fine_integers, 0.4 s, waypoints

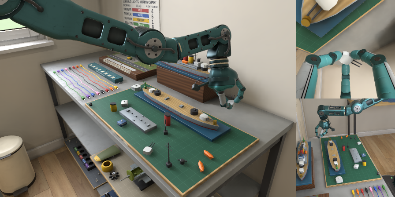R 687 -112 102, 43 -9 -90, 84 41 36, 24, tips 0 -18 152, 18 11 152, -18 10 152. Base. Camera 57 -527 491, 49 74 -46, 82 -57 -5
68723,-11237,10157,14894,22606,2350,2378,0,-1848,15224,1832,1058,15228,-1813,1047,15208,0,0,0

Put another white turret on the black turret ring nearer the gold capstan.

66097,-7854,10062,21872,14925,6463,872,0,-1667,15143,1482,887,15085,-1603,920,15114,0,0,1
